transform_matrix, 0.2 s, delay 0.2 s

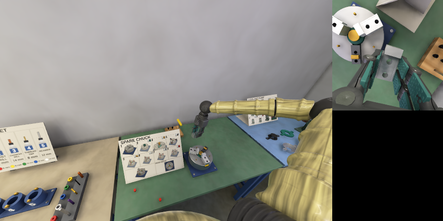R 594 -494 206, -1 15 -99, 99 12 1, 33. Base. Camera 132 -37 833, 76 -33 -57, -40 -92 0
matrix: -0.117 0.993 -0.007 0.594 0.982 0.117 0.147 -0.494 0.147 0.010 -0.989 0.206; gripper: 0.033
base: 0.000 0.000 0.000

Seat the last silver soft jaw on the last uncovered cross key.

matrix: -0.298 0.954 -0.039 0.530 0.944 0.300 0.135 -0.518 0.140 0.003 -0.990 0.193; gripper: 0.024
